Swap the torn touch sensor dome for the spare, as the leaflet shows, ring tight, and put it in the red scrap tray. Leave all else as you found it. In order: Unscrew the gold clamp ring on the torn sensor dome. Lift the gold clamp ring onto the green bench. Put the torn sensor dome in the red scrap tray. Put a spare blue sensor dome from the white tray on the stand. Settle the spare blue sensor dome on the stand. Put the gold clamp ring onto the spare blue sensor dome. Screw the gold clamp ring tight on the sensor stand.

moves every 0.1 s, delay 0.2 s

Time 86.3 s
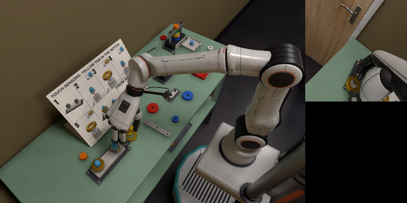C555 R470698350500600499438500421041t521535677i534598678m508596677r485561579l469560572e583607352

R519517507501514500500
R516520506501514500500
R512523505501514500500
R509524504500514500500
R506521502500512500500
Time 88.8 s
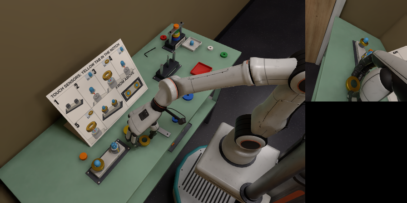C555 R481718354500600500410500456041t521535677i533598678m508596678r485561579l469560572e598607348

R501503500
R500502501
R500503501t500517496
R500502501
R501502500
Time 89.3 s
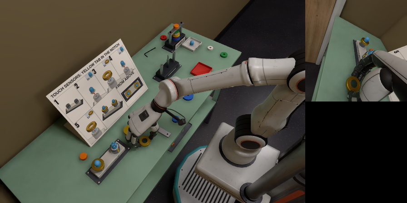C555 R481720354500600500410500456041t521535677i533598678m508596678r485561579l469560572e597607348

R501499500
hold
hold
hold
hold
hold
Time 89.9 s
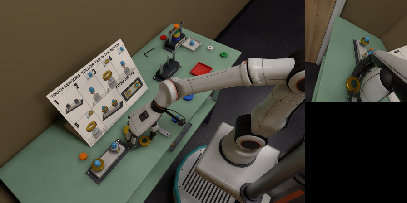C555 R481720354500600500410500456041t520535676i533598678m508596678r485561579l469560572e596607348

R501500501
R501501501
hold
R500501500
hold
hold
R501501500
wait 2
Rt501509499i500495499m500496499
Rt501500500i500499500m500499500
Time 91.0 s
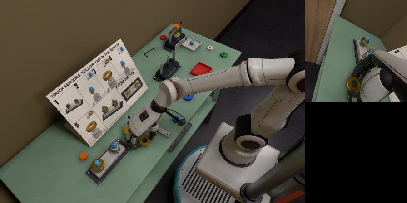C555 R481720354501600500410500456041t520535676i533598678m508596678r485561579l469560572e596607348

R501500500t500499500i500501500m500501500
Rt500498500i500502500m500502500
R501500501t500498500i500502500m500502500
Rt500497500i500502500m500503500
Rt500495500i500504500m500506500r500498505l501498504
Rt501495500i500503500l500498504
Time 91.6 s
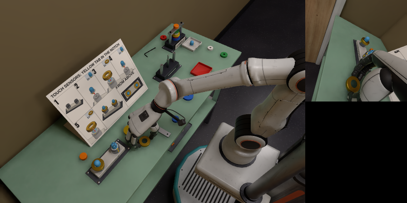C555 R481720354500600500410500456046t520533677i534601678m508599678r485561579l469560572e596607348

Rr501496506l501497508
Rt502497500m501501500r500498507l500499505
R501499500r500499506l500500504
R501495500t501499500r500501505l501500502
R500491500500501500500t500501500r500500503l501500502
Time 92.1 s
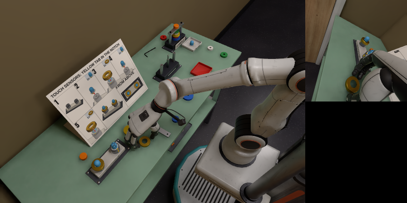C555 R481720355500600500410500456056t521527676i534604678m509604678r486557589l469557580e597607348

R499485500t500502500r500500502l501500502
R498480499500502500500l500500502
R496475498500503500500r500500501l500499501
R495472497t499501500l501499501
R491472496500502500500
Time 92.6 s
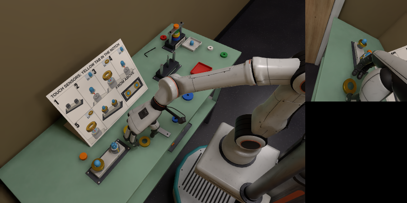C555 R480714354500600500409500458055t522528676i534604678m509604678r486557593l469557583e600608347

R488473496500503500500
R485475494499503499500
R482478492499503500500
R478481491500503500500
R477484491500503500500
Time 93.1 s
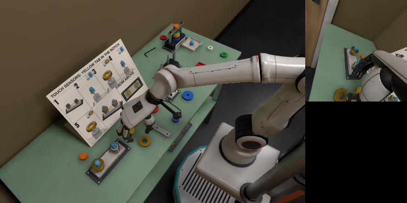C555 R475700352501600499407500463054t521529676i534604678m509604678r486557594l470556584e601608347

R475488490500503501500
R474492490500503501500
R473496490500503501500
R473500491500502501500
R478505492499502501500
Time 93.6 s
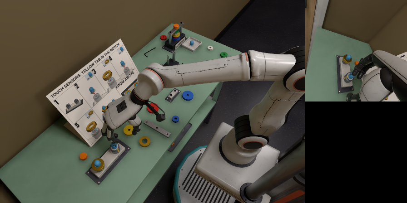C555 R460692346501600500405501469054t521529676i534604678m509604678r486557594l470556584e589607350

R483508493499502501500
R490509496
R496508499500501501500
R500504500
R501501500
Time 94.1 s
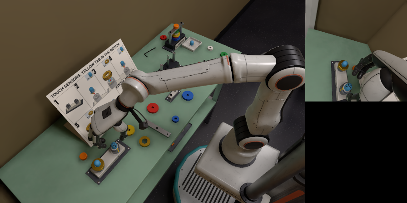C555 R450696342502600499404501472054t521529676i534604678m509604678r486557594l470556584e581607350

R502499500500500501500
hold
R501500501t500502500i500498500m500497500
R501502501t500508500i500492500m500495500
R501505501t500509500i500495500m500495500
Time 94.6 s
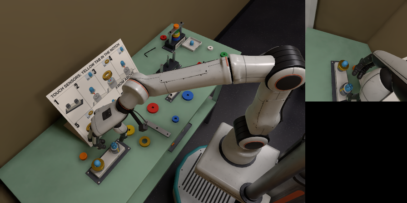C555 R450697342501600499404500472054t521529676i534604678m509604678r486557594l470556584e581607350

R501508501t500504500i500495500m500494500
R501511501500500501500t500503500i500496500m500495500
R501512501t500501500i500498500m500499500
R502512501t501508498i499496499m499497498r500501497l500500498
R501509500t500500499i500499500m500499500r500501500l500500501
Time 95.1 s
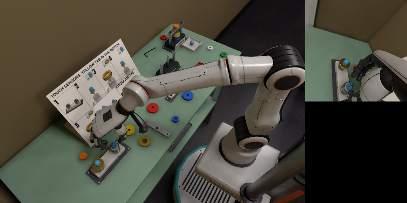C555 R450701342500600499404500472036t521538676i534595678m509596678r486557594l470556584e580607350

R501506500t500505499i500497499m500496499r500500499l500500499
Rt500510498i500495499m500494499r500500496l501501497
Rt501515496i499493498m499492497
Rt500494502i500503501m500503501r500500503l500500502
Rt499488503r500500503l500500503
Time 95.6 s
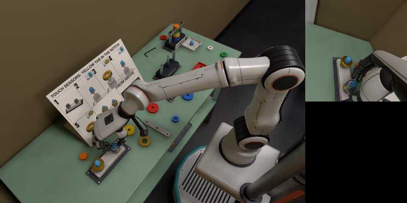C555 R450705342500600499404500472025t522545675i533591677m509591677r486557591l470556582e579608350

R500500500t499487503i501506501r500500503
Rt500500501i500499501m500498501l500499501
Rt500507500i500496500m500496500
Rt500508500i500495500m500495500
Rt500506500i500495500m500495500
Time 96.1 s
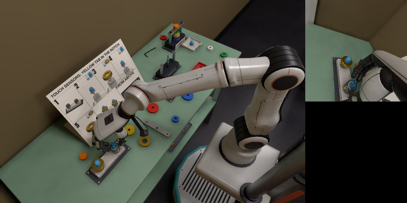C555 R450705342500600499404500472035t521537677i534594678m509593678r486557593l470556584e579608350

Rt500505500i500495500m500495500
Rt500500499i500495500m500495500
Ri500495500m500495500
Ri500495500m500495500
Ri500494500m500501500
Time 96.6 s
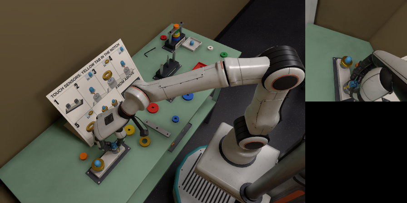C555 R450705342500600499404500472018t521546677i534585678m509585678r486557593l469555585e579608350

Rt500503499i500499499m500499499
Rt501507499i499499499m500497499r500500498l501501498
Rt501506499m500497499r500500496l501501496
Ri499497499r500500496
Rt500504499r500500496l501501496
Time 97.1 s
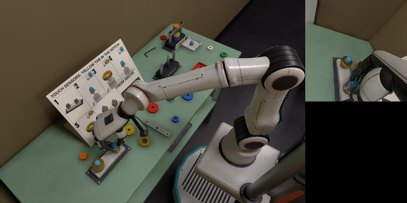C555 R450705342500600499404500472016t521545676i534582678m509583678r486557593l470556584e579608350

Rr500500496l500501497
Rr500501496l500501497
hold
Ri500498499r499501498l500501498
Rr499502498
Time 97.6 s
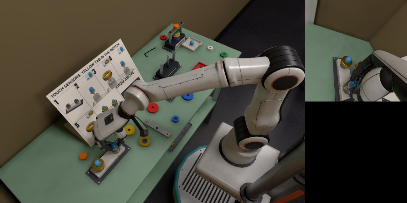C555 R450705342500600499404500472016t521545676i533582678m509582678r486557586l470557578e579608351

hold
hold
R501496501
R501493501
R501488501
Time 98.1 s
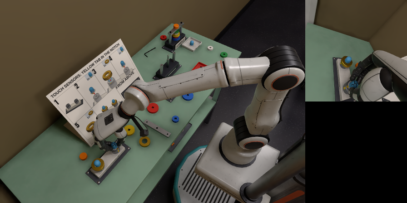C555 R450705342500600499404500472016t521545676i534582678m509582678r486559583l469558576e579608350

R502485500
R502483500
R501484501
R501487501
R501491501
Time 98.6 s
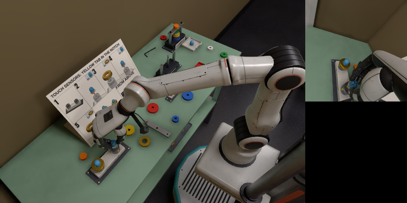C555 R450698342500600499404500472016t521545676i534582678m509582678r486559583l469558576e581607350

R501495500
hold
hold
R501499501
hold
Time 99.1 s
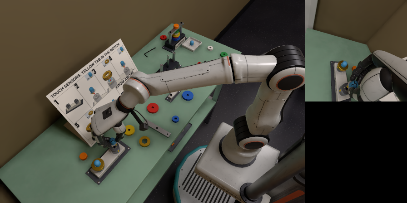C555 R450695342500600499404500472016t521545676i534582678m509582678r486559583l469558576e582607350

hold
R504496505500502500500
R507492511500505500500
R510488517500507500500
R513486523500508500500
R518484530500511500500t500506499m500497499r500501499l501500499
R522484535500513500500i499497499r500501498l501500498
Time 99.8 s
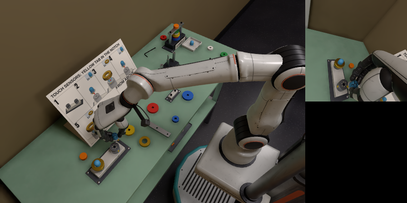C555 R453692348500600499402500480016t521545676i534582678m509582678r486559583l469558576e585607350

R524485536501513500500t500507498m500496498r500501497
R525487537501513499500l500501498
R525489538501513499500r500501498
R525491538501513499500
R526492538501513499500
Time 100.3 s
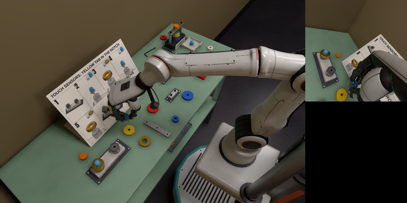C555 R465685366499600499400499504015t521546676i534582678m509582678r486560581l469559573e598607348

R526492538501514499500
R527493539501514499500
R527494538501513498500
R529495538501513498500
R529496537501514499500
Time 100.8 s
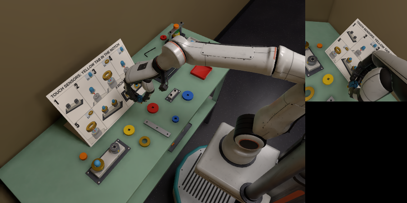C555 R479681387498600498404499529015t521546676i534582678m509582678r486561580l469559573e608609343

R528496537501514499500
R528497537501513498500
R529498537501514498500
R530499536501514499500
R530499535501513499500
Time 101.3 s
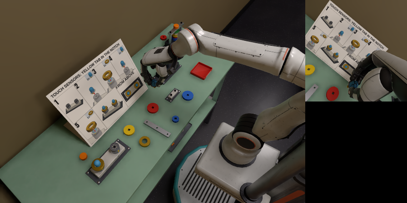C555 R494679406499600498415500552015t521546676i534582678m509582678r486561580l469559573e611611336

R530499536501513498500
R530500536501514498500
R531501535501514499500
R532502534501514499500
R532503534501514499500
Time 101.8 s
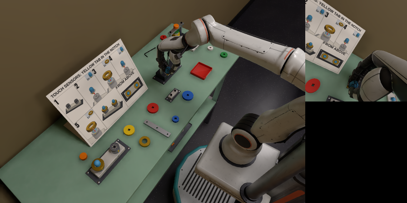C555 R511678425498600498431500572015t521546676i534582678m509582678r486561580l469559573e609611330

R532504533501513498500
R533505533501513498500
R534506532501514498500
R534508530501514499500
R534511529501514499500
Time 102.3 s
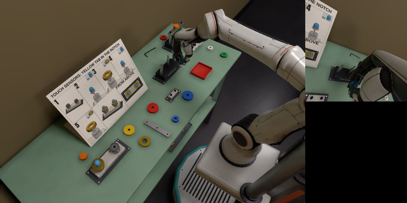C555 R528681443498600498451501587015t521546676i534582678m509582678r486561580l469559573e603611328

R535513528501514498500
R535516525501513498500
R535520523501513499500
R534525519501514499500
R531528515501514498500
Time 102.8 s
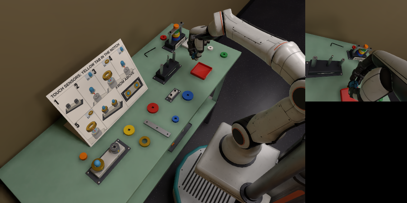C555 R547688457498600498474501597015t521546676i534582678m509582678r486561580l469559573e597609331

R525529509501512498500
R518527503501510499500
R511523500501507499500
R506517499501505499500
R503509499
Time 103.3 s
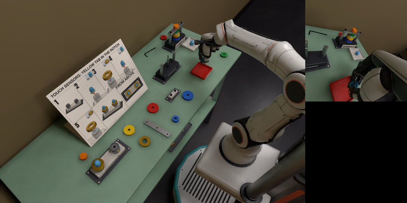C555 R560702462498600499496501600015t521546676i534582678m509582678r486561580l469559573e594608334

hold
hold
hold
R499503500
R499508500
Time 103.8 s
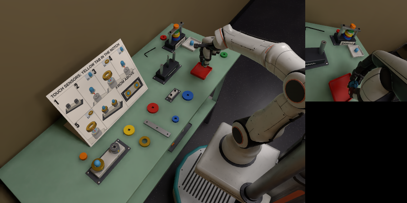C555 R561705462499600499499501600015t521546676i534582678m509582678r486561580l469559573e594608335

R498513500500500499500
R498516500
R497518500
R498517500501500500500
R498513500
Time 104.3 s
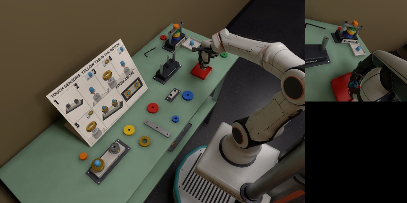C555 R561711462500600499499501600015t521546676i534582678m509582678r486561580l469559573e593608338

R499509500
R500505500
hold
hold
hold
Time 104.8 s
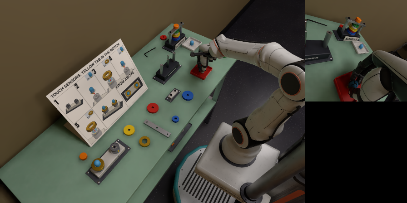C555 R560717462500600500499500600015t521546676i534582678m509582678r486561580l469559573e592607341

Ri500498500l500500499
R500500499
R500501500
R500501500
R500501500
R500501500
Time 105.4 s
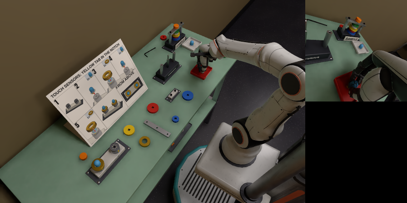C555 R560717462500600500499500600015t521546676i534582678m509582678r486561580l469559572e592607341

R500502500
R500502500
R500502499
R500502499
R500502500
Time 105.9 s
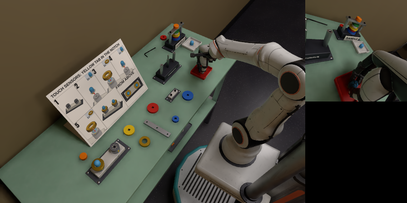C555 R560718462500600500499500600015t521546676i534582678m509582678r486561580l469559572e592607341

R500502500
hold
R500500500
hold
hold
hold
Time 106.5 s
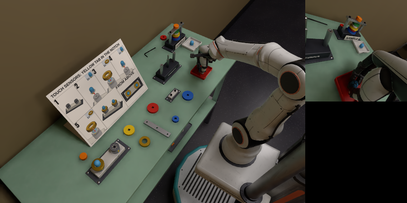C555 R560719462500600500499500600015t521546676i534582678m509582677r486561580l469559572e592607342

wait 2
R501500499t500504499m500498499
R501499499t500501500i500499500m500499500
Rt500499500i500501500m500501500
Rt500499500i500502500m500501500
Rt500498500i500503500m500502500
Rt500498500i500503500m500503500
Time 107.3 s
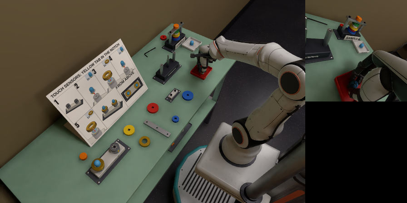C555 R560719462500600500499500600018t521544676i534583678m509583678r486561580l469559572e592607341

Rt500494500i500509500m500509500r500499502l500499502
Rt500489500i500514500m500514500r500498506l502496504
Rt500488500i500514500m500514500r500498505l501499506
Rt500494500r500498509l501499504
Rl501499507
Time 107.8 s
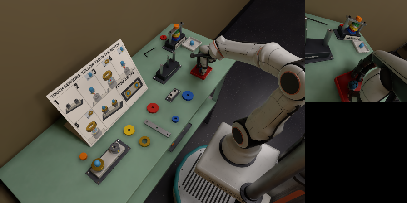C555 R560719462500600500499500600045t521533676i534599678m509598678r486559585l469557576e592607341

Rr500499506
Rl500499503
Rr500500502l500500502
hold
hold
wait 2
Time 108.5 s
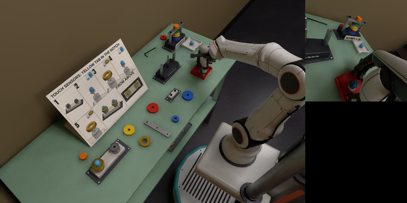C555 R560719462500600500499500600049t521531676i534602678m509602678r486557594l470555584e592607341

R500495500500499500500
R499490500500497500500
R499484501500496500500
R500479501500496500500
R501474504500495500500
R501472507499494500500
